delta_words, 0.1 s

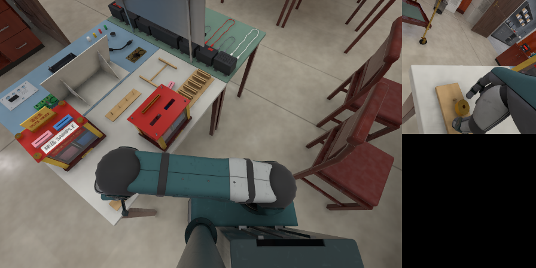R -400 888 67, 0 100 2, -100 0 1, 27, tips 15 17 124, 15 76 125, 6 43 74. Base. Head 0 66. Camera 1717, 0 91 41, 100 0 0

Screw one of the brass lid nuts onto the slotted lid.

R down 6 tipaway 0t500500500i500500500m500501501 B500500500
